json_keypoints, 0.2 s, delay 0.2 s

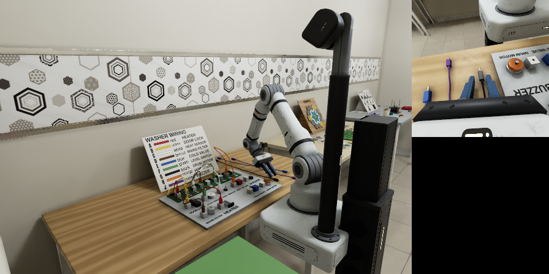R 363 -204 852, -76 9 -64, 11 99 0, 26. Base. Camera -384 958 1415, 72 -65 -25, -68 -73 -3
{"arm": {"points": [454.3, -214.4, 928.2, 359.9, -226.4, 851.6, 365.2, -180.8, 851.7]}, "base": [0.0, 0.0, 0.000]}

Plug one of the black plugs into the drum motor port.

{"arm": {"points": [437.2, -210.5, 911.9, 343.5, -222.8, 834.5, 348.5, -177.3, 834.7]}}
